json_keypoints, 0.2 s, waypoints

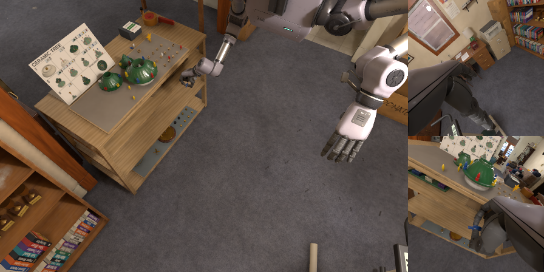R 180 -428 911, 18 -2 -98, -3 -100 2, 2, tips 16 33 108, 22 56 110, 5 44 67, -12 41 60, -27 39 54. L 488 386 1466, 0 0 -100, -100 0 0, 96, tips 15 12 123, 26 -105 124, 5 -106 125, -16 -106 122, -40 -102 103. Base. Camera 1023 292 2172, -41 -30 -86, -55 83 -2
{"right": {"points": [158.0, -425.7, 1029.3, 179.9, -417.3, 911.1, 179.2, -439.1, 911.4], "thumb": [16.4, 32.8, 107.6], "index": [21.6, 55.6, 110.0], "middle": [5.0, 43.8, 67.4], "ring": [-11.5, 41.1, 60.1], "little": [-27.4, 38.7, 54.3]}, "left": {"points": [488.1, 385.9, 1586.0, 430.3, 386.0, 1466.0, 546.3, 385.8, 1466.1], "thumb": [15.0, 12.0, 123.1], "index": [25.9, -105.4, 124.4], "middle": [5.0, -106.2, 125.3], "ring": [-16.1, -106.3, 121.7], "little": [-39.7, -102.0, 103.2]}, "base": [0.0, 0.0, 0.000]}

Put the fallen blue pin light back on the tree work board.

{"right": {"points": [140.9, -457.2, 1037.6, 148.2, -452.5, 917.5, 149.0, -472.5, 918.4], "thumb": [17.5, 36.4, 106.0], "index": [21.6, 52.1, 108.4], "middle": [5.0, 43.7, 66.4], "ring": [-11.5, 41.6, 59.1], "little": [-27.4, 38.7, 53.3]}, "left": {"points": [488.1, 385.8, 1586.2, 430.3, 386.0, 1466.1, 546.3, 385.9, 1466.4]}, "base": [0.1, -0.1, 0.000]}
